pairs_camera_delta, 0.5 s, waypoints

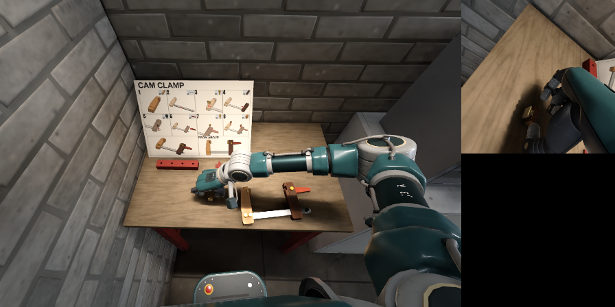R -75 151 694, 0 57 82, -100 -6 5, 23, tips 17 21 107, 17 73 107, 7 43 74, -10 40 66, -21 39 60. Base. Head -5 55. Camera 675, 0 -57 -82

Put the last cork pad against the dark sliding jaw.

position x=+0 y=+5 z=+6 rotation rx=+0.1 ry=+0.0 rz=+0.1 grip=-2 thumb thumb_x=+0 thumb_y=+3 thumb_z=+0 index index_x=+0 index_y=-2 index_z=+0 middle middle_x=+0 middle_y=+0 middle_z=+0 ring ring_x=+0 ring_y=+0 ring_z=+0 little little_x=+0 little_y=+0 little_z=+0
